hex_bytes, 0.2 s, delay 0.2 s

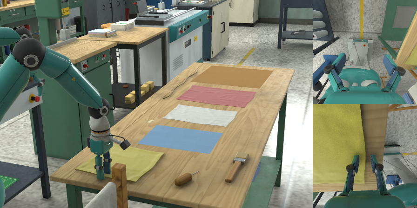R -197 711 1348, 0 100 1, -42 1 -91, 32. L -523 537 1698, 0 100 0, 93 0 -37, 96. Camera 730, -1 33 94, 100 3 0

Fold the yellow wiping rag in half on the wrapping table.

8027E8804800800800C4F800800800800800800000
